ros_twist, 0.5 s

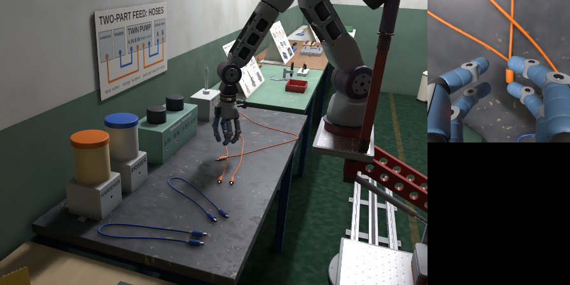R 683 251 73, 0 0 -100, -81 58 0, 22, tips 18 -19 146, 18 19 147, -18 19 147, -18 -19 147. Base. Camera 280 1584 654, 29 -87 -39, -94 -33 4

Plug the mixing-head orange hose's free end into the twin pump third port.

twist: {linear: {x: -0.005, y: 0.049, z: -0.079}, angular: {x: 0.00, y: 0.01, z: 0.03}}
gripper: {position: 0.023}
thumb: {thumb_x: 0.000, thumb_y: 0.000, thumb_z: 0.000}
index: {index_x: 0.000, index_y: 0.000, index_z: 0.000}
middle: {middle_x: 0.000, middle_y: 0.000, middle_z: 0.000}
ring: {ring_x: 0.000, ring_y: 0.000, ring_z: 0.000}
cmd_vel: {linear: {x: 0.000, y: 0.000}, angular: {z: 0.000}}
